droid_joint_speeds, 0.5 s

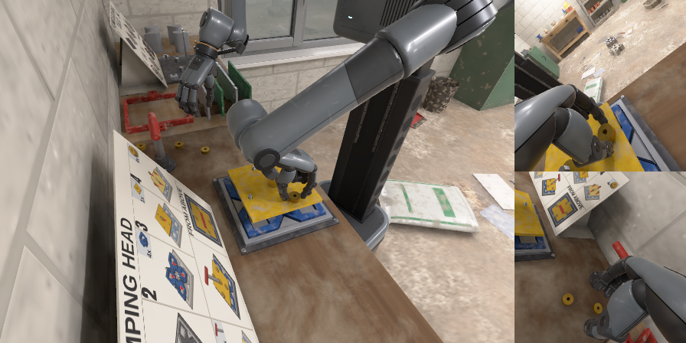R joints 35 86 -63 125 39 -40 56, 528 -255 915, 0 0 -100, 96 26 0, 45, tips 17 16 124, 26 78 125, 6 78 125, -15 78 121. L joints 87 25 -121 46 -48 93 6, 535 128 862, 0 0 -100, 94 -34 0, 14, tips 17 -25 123, 25 -66 125, 6 -45 64, -13 -42 57. Torso joints 692. Camera 906 402 1324, -51 -55 -66, -75 66 2

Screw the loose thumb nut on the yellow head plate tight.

[0.00, 0.00, 0.00, 0.00, 0.00, 0.00, 0.00, 0.52, 0.000, 0.000, 0.000, 0.000, 0.000, 0.000, 0.000, 0.000, 0.000, 0.000, 0.000, 0.000, -0.23, 0.55, 0.26, 0.39, 0.59, -0.67, 1.47, 0.81, -0.001, 0.003, 0.000, 0.001, -0.009, 0.000, 0.000, 0.002, 0.010, 0.000, 0.001, 0.009, 0.000]
